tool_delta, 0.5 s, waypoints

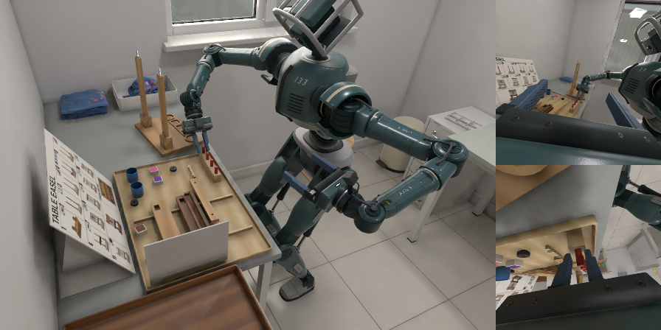R -125 818 1149, 30 70 -64, 91 0 42, 25. L 177 574 746, -71 -14 69, 70 0 71, 110. Base. Camera 876, 4 61 79, 100 -6 0

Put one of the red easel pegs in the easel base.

R500500500500500500475 L500500500 B500500500
